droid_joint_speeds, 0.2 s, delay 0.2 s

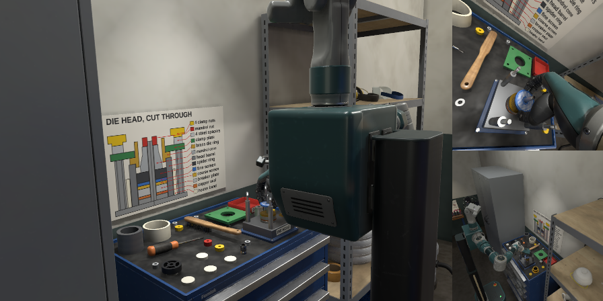R joints 100 84 -118 125 44 -60 72, 461 -333 108, -1 -1 -100, 96 -28 0, 49, tips 15 16 124, 24 79 125, 6 79 125, -10 42 56, -22 42 51. Torso joints 848. Base. Camera -296 634 496, 69 -70 -16, -72 -70 -4

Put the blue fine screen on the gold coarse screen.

[-0.08, -0.02, -0.03, -0.02, -0.11, 0.06, 0.09, 0.65, 0.000, 0.000, 0.000, 0.000, 0.000, 0.000, 0.000, 0.000, 0.000, 0.000, 0.000, 0.000, 0.000, 0.000, 0.000, 0.000, 0.000, 0.000, 0.00]
